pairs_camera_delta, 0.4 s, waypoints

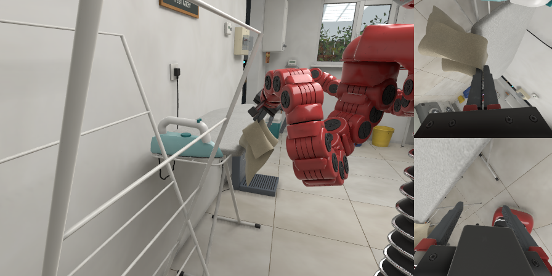R 349 -51 1382, -38 92 4, 82 32 47, 80. L 177 -67 947, -11 37 92, -73 -66 18, 2. Camera 1228, 1 -96 -29

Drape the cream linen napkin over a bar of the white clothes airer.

R: position x=+0 y=+0 z=+0 rotation rx=-0.1 ry=-0.1 rz=+0.0 | L: position x=-12 y=+53 z=-107 rotation rx=+2.1 ry=-6.0 rz=+11.6 grip=-2
